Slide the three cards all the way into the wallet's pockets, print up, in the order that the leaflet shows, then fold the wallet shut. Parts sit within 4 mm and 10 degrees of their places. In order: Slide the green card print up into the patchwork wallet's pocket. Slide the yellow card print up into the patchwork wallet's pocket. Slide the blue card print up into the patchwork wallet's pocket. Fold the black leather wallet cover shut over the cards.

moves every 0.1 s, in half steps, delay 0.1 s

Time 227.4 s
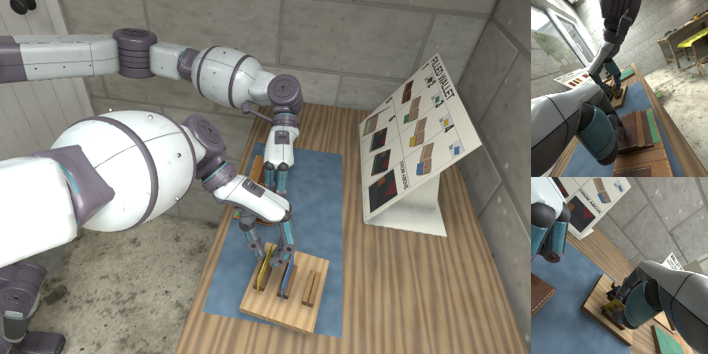C543 R508642350511594469594480473011t522542654i530574655m506574655e430550278 L511650396496594466499534594000t530445600i528451649m508446594e417605485

hold
Rt500504500i500497500m500497500
Rt500506500i500495500m500494500
Rt499506500i500495500
Rt499506500i500494500m500494500
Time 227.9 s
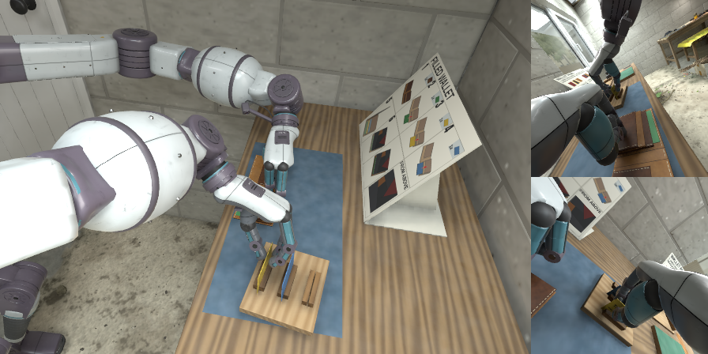C543 R508642350511594469594480473003t522546654i530570655m506570655e430550278 L511650396496594466499534594000t530446600i528451649m508446594e417605485

Rt500502499i500497499m500499499 Li500502499
Rt501512496i500493497m500496498
Rt503522491i499487494m500493496
Rt503527488i499484493m501491496
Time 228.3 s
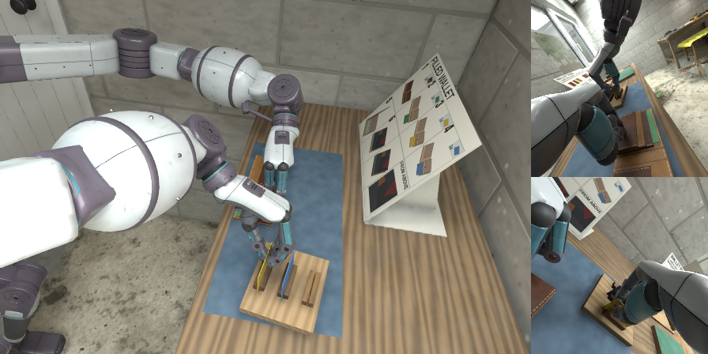C543 R508642350511594469594480473000t521550653i530567654m506567654e430550278 L511650396496594466499534594000t530446600i528451649m508446594e417605485

hold
R502498499i500484493m501491496 Li500501499
R502494499
R500486500
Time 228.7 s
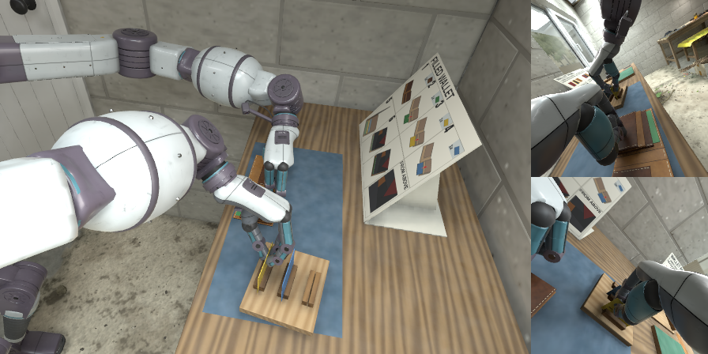C543 R508642350511594469594480473000t522551653i531566654m506567654e430550278 L511650396496594466499534594000t530445600i528450649m508446594e417605485

R500480500
R501474502 Li500502500
R500472503 Li500502499
R495470504 Li500502499
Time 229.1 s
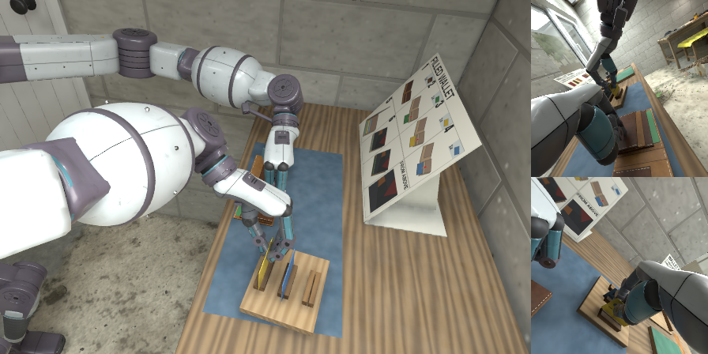C543 R508636350512594469594480473000t522551652i531566654m506567654e429547277 L511650396496594466499534594000t530446600i528451649m508446594e417605485

R493470504
R492470507
R492472507
R491476508
